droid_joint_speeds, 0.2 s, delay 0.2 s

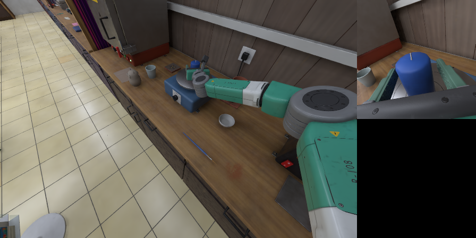R joints 91 95 -113 77 3 -43 -69, 439 -676 1045, 49 -85 -17, -87 -50 0, 76. Torso joints 111. Base. Camera 233 -65 1416, 27 -53 -81, -89 -45 0

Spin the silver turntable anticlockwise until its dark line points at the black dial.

[0.30, 0.15, 0.05, 0.73, 0.02, -0.40, 0.01, 0.31, 0.000, 0.000, 0.000, 0.00]
